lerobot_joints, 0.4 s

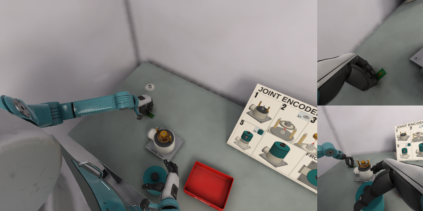R joints -1 29 -47 122 20 -37 61, 286 30 125, -13 78 -62, 99 17 0, 96, tips 15 -12 123, 21 106 124, 5 106 126. L joints 9 39 -25 95 11 -57 48, 454 345 18, 0 0 -100, -96 -28 0, 11, tips 15 -33 124, 23 -59 125, 6 -59 125. Torso joints 450. Base. Camera 189 -201 893, 31 50 -81, 79 -61 -7
{"right_j1.pos": -0.7, "right_j2.pos": 29.2, "right_j3.pos": -47.4, "right_j4.pos": 121.8, "right_j5.pos": 20.1, "right_j6.pos": -36.8, "right_j7.pos": 61.2, "right_grip.pos": 100, "right_thumb_x.pos": 15.3, "right_thumb_y.pos": -12.0, "right_thumb_z.pos": 122.8, "right_index_x.pos": 21.0, "right_index_y.pos": 105.7, "right_index_z.pos": 124.1, "right_middle_x.pos": 4.5, "right_middle_y.pos": 106.0, "right_middle_z.pos": 125.6, "left_j1.pos": 8.9, "left_j2.pos": 38.9, "left_j3.pos": -25.3, "left_j4.pos": 94.8, "left_j5.pos": 11.3, "left_j6.pos": -56.8, "left_j7.pos": 48.2, "left_grip.pos": 11, "left_thumb_x.pos": 15.4, "left_thumb_y.pos": -33.0, "left_thumb_z.pos": 123.8, "left_index_x.pos": 23.3, "left_index_y.pos": -59.0, "left_index_z.pos": 125.0, "left_middle_x.pos": 6.4, "left_middle_y.pos": -58.7, "left_middle_z.pos": 124.8, "t1.pos": 449.9, "forward.pos": 0.0, "left.pos": 0.0, "turn_left.pos": 0.0}

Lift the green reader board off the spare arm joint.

{"right_j1.pos": -0.7, "right_j2.pos": 29.2, "right_j3.pos": -47.4, "right_j4.pos": 121.9, "right_j5.pos": 20.1, "right_j6.pos": -36.8, "right_j7.pos": 61.2, "right_grip.pos": 100, "right_thumb_x.pos": 15.6, "right_thumb_y.pos": -12.1, "right_thumb_z.pos": 123.4, "right_index_x.pos": 20.9, "right_index_y.pos": 104.8, "right_index_z.pos": 124.2, "right_middle_x.pos": 4.6, "right_middle_y.pos": 106.2, "right_middle_z.pos": 125.6, "left_j1.pos": 8.9, "left_j2.pos": 39.2, "left_j3.pos": -25.3, "left_j4.pos": 95.1, "left_j5.pos": 11.8, "left_j6.pos": -56.7, "left_j7.pos": 47.7, "left_grip.pos": 19, "left_thumb_x.pos": 15.3, "left_thumb_y.pos": -28.9, "left_thumb_z.pos": 124.2, "left_index_x.pos": 23.4, "left_index_y.pos": -63.5, "left_index_z.pos": 125.2, "left_middle_x.pos": 6.5, "left_middle_y.pos": -63.2, "left_middle_z.pos": 125.1, "t1.pos": 449.8, "forward.pos": -0.2, "left.pos": -0.1, "turn_left.pos": 0.0}
